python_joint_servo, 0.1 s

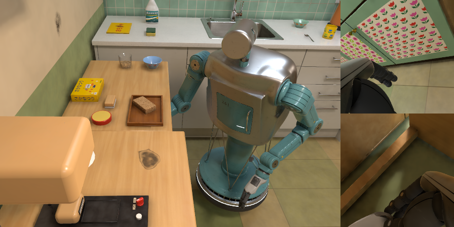R joints 20 17 16 78 23 -2 -6, 623 -489 550, 63 -22 -74, 70 -24 67, 3, tips 15 35 125, 25 52 126, 6 52 126. L joints -28 11 -9 120 -14 -35 23, 290 220 448, 0 0 -100, -100 0 0, 96, tips 15 12 123, 21 -106 124, 4 -106 125. Torso joints 86. Camera 1169 469 1519, -61 -54 -58, -68 73 3
right.servo_j([0.341, 0.301, 0.288, 1.357, 0.406, -0.041, -0.108])
right.gripper.move(0.003)
right.move_thumb(0.015, 0.035, 0.125)
right.move_index(0.025, 0.052, 0.126)
right.move_middle(0.006, 0.052, 0.126)
left.servo_j([-0.495, 0.194, -0.149, 2.102, -0.245, -0.605, 0.405])
left.gripper.move(0.096)
left.move_thumb(0.015, 0.012, 0.123)
left.move_index(0.021, -0.106, 0.124)
left.move_middle(0.004, -0.106, 0.125)
torso.move(0.086)

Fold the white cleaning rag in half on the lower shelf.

right.servo_j([0.369, 0.316, 0.271, 1.313, 0.410, -0.023, -0.104])
right.gripper.move(0.000)
right.move_thumb(0.016, 0.050, 0.120)
right.move_index(0.022, 0.043, 0.123)
right.move_middle(0.006, 0.046, 0.122)
